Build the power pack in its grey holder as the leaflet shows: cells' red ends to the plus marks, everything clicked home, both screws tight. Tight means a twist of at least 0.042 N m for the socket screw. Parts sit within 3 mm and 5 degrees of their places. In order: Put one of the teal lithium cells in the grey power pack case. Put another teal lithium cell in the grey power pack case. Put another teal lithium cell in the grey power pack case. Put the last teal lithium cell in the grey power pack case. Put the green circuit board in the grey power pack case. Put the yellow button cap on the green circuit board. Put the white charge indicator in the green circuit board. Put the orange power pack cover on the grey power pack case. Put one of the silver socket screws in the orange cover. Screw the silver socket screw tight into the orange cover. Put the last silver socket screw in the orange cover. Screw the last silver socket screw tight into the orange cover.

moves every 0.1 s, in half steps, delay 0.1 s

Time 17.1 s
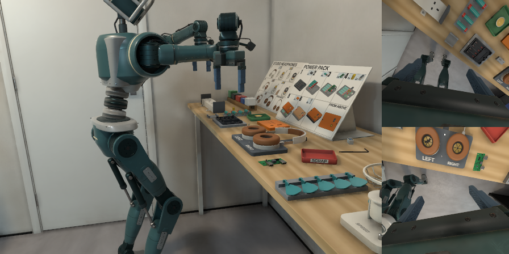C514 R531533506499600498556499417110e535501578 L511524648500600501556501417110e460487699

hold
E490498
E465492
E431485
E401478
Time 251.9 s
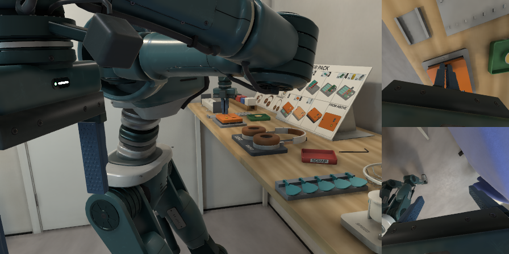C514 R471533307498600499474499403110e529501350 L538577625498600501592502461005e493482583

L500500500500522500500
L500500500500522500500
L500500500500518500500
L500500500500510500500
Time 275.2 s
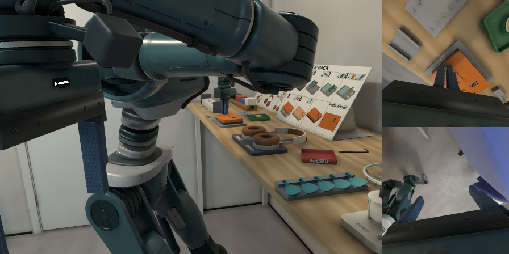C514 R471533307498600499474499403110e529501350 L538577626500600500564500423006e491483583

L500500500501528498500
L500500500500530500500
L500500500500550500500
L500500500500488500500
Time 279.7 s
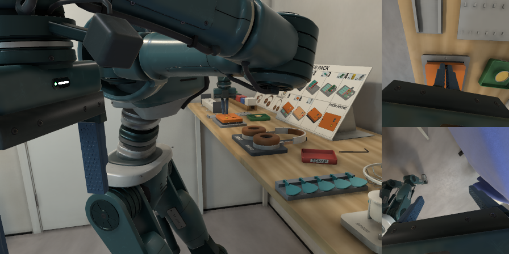C514 R471533307498600499474499403110e529501350 L538577625499600500600501496005e494480582

L500500500500514500500
L500500500500510500500
L500500500500508500500
L500500500500508500500
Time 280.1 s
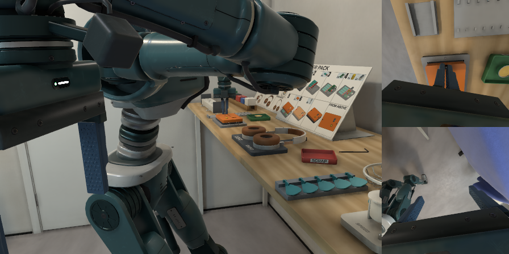C514 R471533307498600499474499403110e529501350 L538577625499600500599501487005e494480583

L500500500500508500500
L500500500500508500500
L500500500500508500500
L500500500500508500500
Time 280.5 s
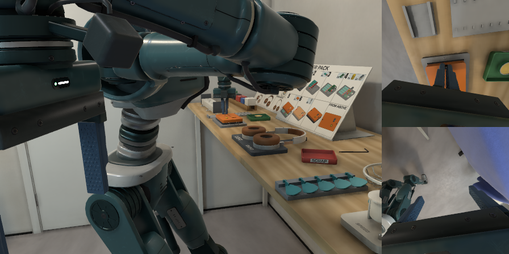C514 R471533307498600499474499403110e529501350 L538577625499600500598501482005e493480583

L500500500500510500500
L500500500500516500500
L500500500500522500500
L500500500500524500500
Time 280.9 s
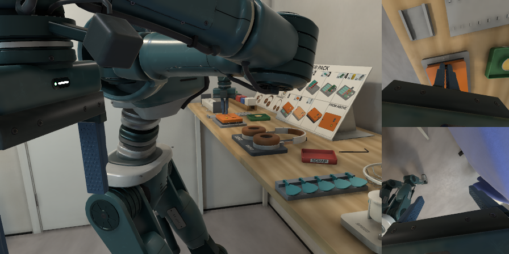C514 R471533307498600499474499403110e529501350 L538577625499600500596501473006e493481583

L500500500501522498500
L500500500501516498500
L500500500500510500500
L500500500499508502500
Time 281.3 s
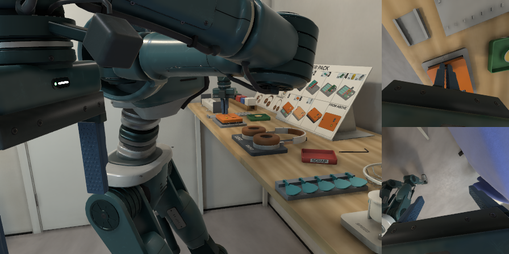C514 R471533307498600499474499403110e529501350 L538577625500600501592500461006e492481583

L500500500500508500500
L500500500500512500500
L498500499500516500500
L498500499500520500500
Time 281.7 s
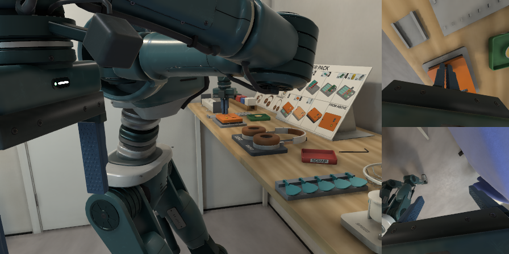C514 R471533307498600499474499403110e529501350 L538577625500600500588500453006e492482583

L500500500500522500500
L500500500500524500500
L500500500500524500500
L500500500500522500500
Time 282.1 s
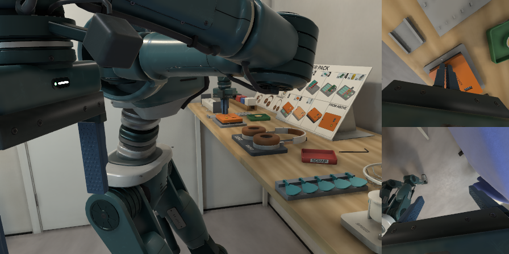C514 R471533307498600499474499403110e529501350 L538577626500600501580500440006e491482583

L500500500500522500500
L500500500500522500500
L500500500500522500500
L500500500500522500500
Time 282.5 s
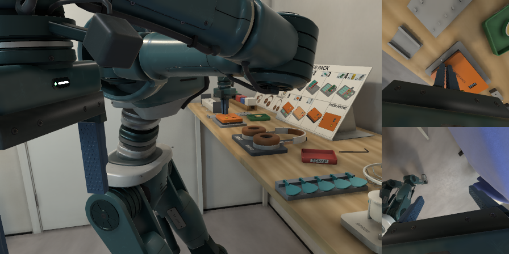C514 R471533307498600499474499403110e529501350 L538577626500600500570500429006e491483583

L500500500500522500500
L500500500500518500500
hold
hold
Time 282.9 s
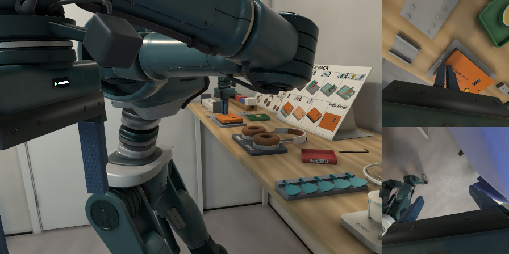C514 R471533307498600499474499403110e529501350 L538577626500600500558500419005e490483583

hold
L500500500500518500500
L500500500500548500500
L500500500501570498500
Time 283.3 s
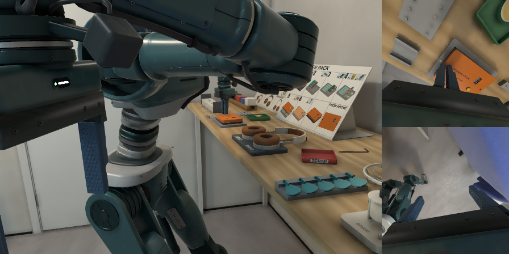C514 R471533307498600499474499403110e529501350 L538577626500600501555500416005e490483583

L500500500501578498500
L498500499500578500500
L500500500500560500500
L500500500500540500500
